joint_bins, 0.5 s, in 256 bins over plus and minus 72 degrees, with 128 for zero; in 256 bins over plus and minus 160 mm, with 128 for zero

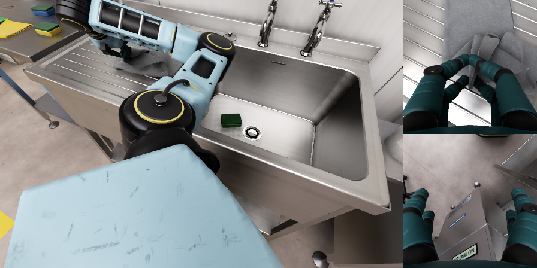R joints 144 54 -126 110 -59 91 136, 418 -242 1033, 0 0 -100, 0 100 0, 112, tips 19 -66 131, 19 66 131, -19 66 131, -19 -66 131. L joints 76 44 84 118 135 104 -166, 27 706 992, 21 63 -75, 95 -31 0, 0, tips 19 4 132, 19 -6 133, -19 -8 133, -19 8 133. Torso joints 609. Camera 77 70 1300, 20 56 -80, 94 -34 0

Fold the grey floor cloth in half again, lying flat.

128 128 128 128 128 128 128 255 128 128 128 128 128 128 128 128 128 128 128 128 131 129 112 109 125 122 153 0 128 128 128 128 128 128 128 128 128 128 128 128 128
